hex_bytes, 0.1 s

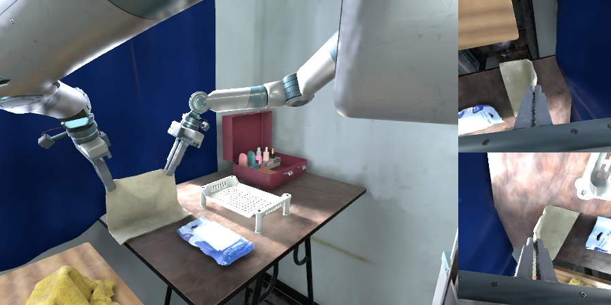R -206 320 893, -41 89 -21, 70 17 -69, 6. L -347 311 746, 12 94 33, -70 -16 70, 3. Base. Camera 461, 0 27 96, 100 -1 0

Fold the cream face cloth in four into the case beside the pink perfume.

8077EC82281C81E7F3F0E80D807827800800800FFF800800800
